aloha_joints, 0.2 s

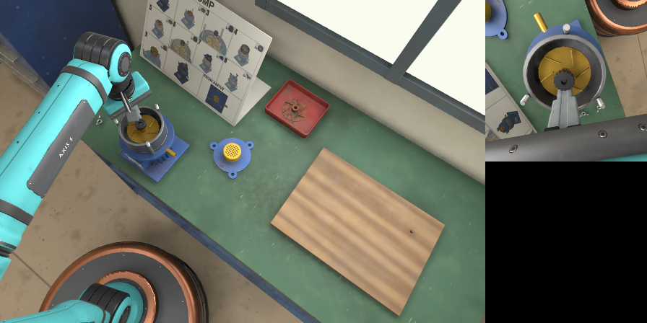R joints 1 -10 105 0 84 -57, 557 -11 178, 0 0 -100, -83 56 0, 0. Camera 226 -367 922, 36 8 -93, 27 -96 2
[0.022, -0.169, 1.841, 0.000, 1.469, -0.997, 0.00]

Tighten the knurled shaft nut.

[0.052, -0.155, 1.829, -0.002, 1.469, -1.026, 0.00]
